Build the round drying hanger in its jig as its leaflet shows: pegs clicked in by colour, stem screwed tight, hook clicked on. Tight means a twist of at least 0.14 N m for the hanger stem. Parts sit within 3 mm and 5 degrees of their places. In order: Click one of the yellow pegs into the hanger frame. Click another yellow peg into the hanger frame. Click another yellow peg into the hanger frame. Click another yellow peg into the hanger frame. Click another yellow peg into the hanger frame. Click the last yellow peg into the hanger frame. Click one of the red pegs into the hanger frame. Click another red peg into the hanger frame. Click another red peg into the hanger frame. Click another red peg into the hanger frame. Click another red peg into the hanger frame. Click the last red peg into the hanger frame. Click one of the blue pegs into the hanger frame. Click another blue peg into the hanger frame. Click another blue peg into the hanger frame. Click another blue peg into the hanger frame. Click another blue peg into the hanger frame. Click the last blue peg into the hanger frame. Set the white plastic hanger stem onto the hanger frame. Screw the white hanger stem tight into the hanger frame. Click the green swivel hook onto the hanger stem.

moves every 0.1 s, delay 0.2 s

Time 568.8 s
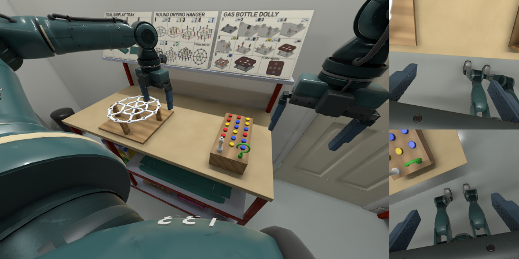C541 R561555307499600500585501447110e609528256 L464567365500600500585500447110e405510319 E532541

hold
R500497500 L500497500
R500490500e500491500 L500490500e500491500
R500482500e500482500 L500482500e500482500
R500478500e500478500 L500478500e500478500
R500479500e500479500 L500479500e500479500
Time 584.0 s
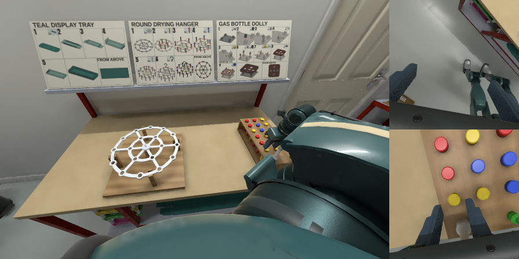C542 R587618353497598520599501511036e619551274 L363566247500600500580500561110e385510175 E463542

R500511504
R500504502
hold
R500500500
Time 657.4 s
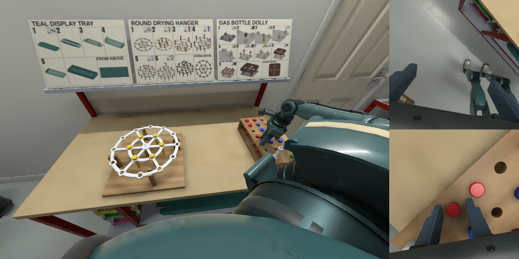C542 R585624366481598507540501592036e616550292 L363565247500600500580500561110e385509175 E463542

R500500500500500501465
hold
R500500500500500500500
hold
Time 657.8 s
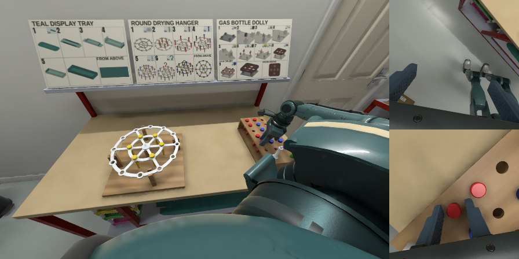C542 R585624366481598507540501592029e616550292 L363565247500600500580500561110e385509175 E463542

R500498500
R500490500
R500479500
R501468499
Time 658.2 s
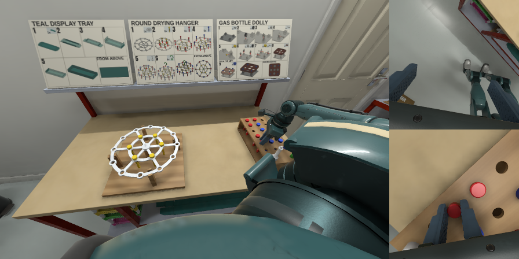C542 R585623366481598507540501592021e616550292 L363565247500600500580500561110e385509175 E463542

R502461498
R502457499e501501495
R498458500
R480465504
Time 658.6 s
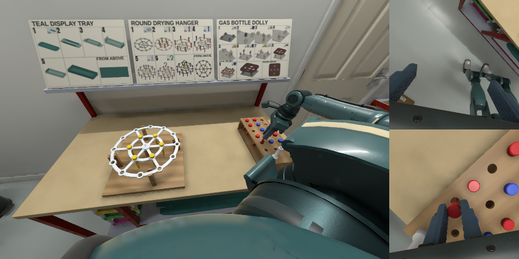C542 R586609366481598508540501592021e617549289 L363565247500600500580500561110e385509175 E463542

R461474507
R448486510
R442496511
R443502511
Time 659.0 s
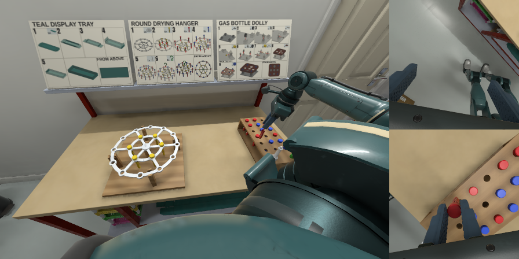C542 R578596367481598508540501592021e616548293 L363565247500600500580500561110e385509175 E463542

R444502512
R445500513
R444497513
R445497511
